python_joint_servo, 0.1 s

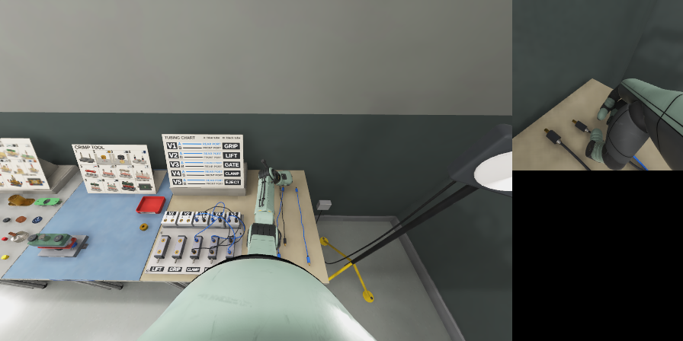R joints 5 31 55 -34 -58 91, 783 -149 38, 37 8 -93, 22 -98 0, 9, tips 22 36 128, 23 77 131, 8 53 90, -13 49 79. Torso joints 705. Base. Head 0 49. Camera 108 0 903, 66 0 -75, 0 -100 0
arm.servo_j([0.092, 0.534, 0.952, -0.601, -1.008, 1.589])
arm.gripper.move(0.009)
arm.move_thumb(0.022, 0.036, 0.128)
arm.move_index(0.023, 0.077, 0.131)
arm.move_middle(0.008, 0.053, 0.090)
arm.move_ring(-0.013, 0.049, 0.079)
torso.move(0.705)
base.move(0.000, 0.000, 0.000)
head.move(0.001, 0.851)

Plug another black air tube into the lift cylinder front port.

arm.servo_j([0.090, 0.538, 0.936, -0.606, -0.998, 1.598])
arm.move_middle(0.008, 0.053, 0.089)
arm.move_ring(-0.014, 0.048, 0.079)
